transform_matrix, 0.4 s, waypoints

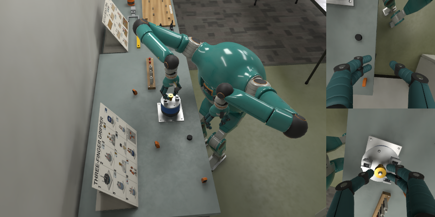R 374 -107 151, -2 0 -100, 96 -29 -1, 27, tips 0 -24 145, 12 21 146, -12 21 146. L 358 198 172, 0 0 -100, -82 57 0, 40, tips 0 29 145, 12 -28 147, -12 -28 146. Base. Camera 1030 564 1153, -43 -48 -77, -75 66 0
right matrix: 0.287 0.958 -0.015 0.374 0.958 -0.287 -0.003 -0.107 -0.007 -0.014 -1.000 0.151; gripper: 0.027; thumb: 0.000 -0.024 0.145; index: 0.012 0.021 0.146; middle: -0.012 0.021 0.146
left matrix: -0.572 -0.821 0.002 0.358 -0.821 0.572 0.004 0.198 -0.004 0.001 -1.000 0.172; gripper: 0.040; thumb: 0.000 0.029 0.145; index: 0.012 -0.028 0.147; middle: -0.012 -0.028 0.146
base: 0.000 0.000 0.000

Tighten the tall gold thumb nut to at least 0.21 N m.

right matrix: -0.619 0.786 -0.011 0.374 0.786 0.619 -0.005 -0.107 0.002 -0.012 -1.000 0.151; gripper: 0.030; thumb: 0.000 -0.025 0.145; index: 0.012 0.023 0.147; middle: -0.012 0.023 0.146
left matrix: -0.572 -0.820 0.002 0.358 -0.820 0.572 0.004 0.198 -0.004 0.001 -1.000 0.172; thumb: 0.000 0.030 0.145; index: 0.012 -0.028 0.146; middle: -0.012 -0.028 0.147
base: 0.000 0.000 -0.001
